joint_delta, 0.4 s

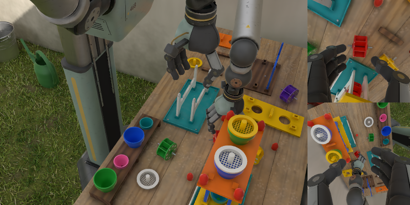R joints 158 45 -131 127 -74 42 -5, 400 -251 475, 0 0 -100, -97 23 0, 53, tips 0 -37 145, 23 34 146, 0 34 146, -23 34 146. L joints 88 -2 -113 82 -67 3 20, 468 -62 119, -4 0 -100, 90 43 -4, 52, tips 0 36 145, 23 -34 147, 0 -34 147, -23 -34 146. Torso joints 771. Base. Camera 553 -768 943, -31 62 -72, 90 43 -1

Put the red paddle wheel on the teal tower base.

R500500500500500500499501t500500500i500500500m500500500r500500500 L489498493494509487499501t500500500m500500500 B500500500
